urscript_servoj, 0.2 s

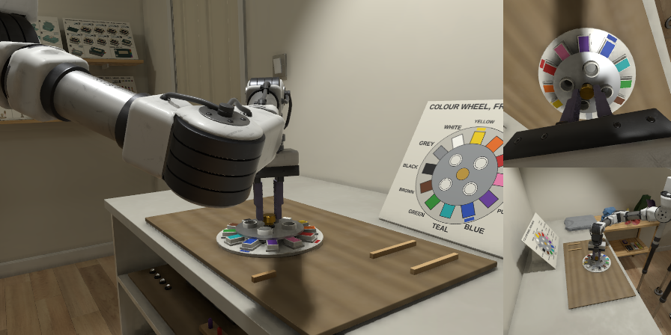R joints 58 69 -87 118 72 -102 164, 668 12 64, 0 0 -100, -96 29 0, 25. Torso joints 651. Base. Camera 285 -664 273, 45 88 -15, 89 -46 -3
servoj([1.0146, 1.1965, -1.5195, 2.0546, 1.2563, -1.7851, 2.8565])
rq_move(198)
set_torso([0.651])
set_base([0.000, 0.000, 0.0000])

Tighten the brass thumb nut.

servoj([1.0144, 1.1961, -1.5192, 2.0545, 1.2561, -1.7860, 2.8567])
rq_move(163)
set_base([0.000, 0.000, 0.0001])
